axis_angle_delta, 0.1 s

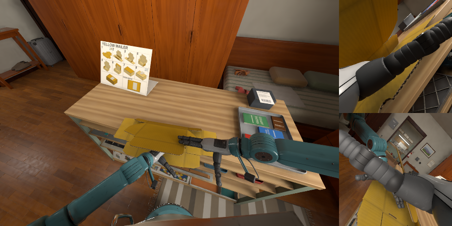R 341 -146 886, 14 30 -94, 42 85 33, 96, tips 122 1 32, 26 146 93, 5 155 101. L 397 0 775, 26 -22 -94, -72 61 -34, 96, tips 123 -3 33, 26 -142 98, 6 -153 101. Base. Head -4 48. Camera 141 -6 1375, 67 -5 -74, -7 -100 0

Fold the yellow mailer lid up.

right position: 0.6 -0.2 0.3; rotation: -0.88 -0.13 0.46 0.4; thumb: 0.0 0.0 0.0; index: 0.4 0.1 -0.1; middle: 0.1 0.1 -0.1
left position: -0.2 0.3 -1.0; rotation: 0.70 0.71 0.04 2.7; thumb: -0.1 0.3 -0.1; index: 0.1 0.7 0.8; middle: -0.1 0.5 0.7
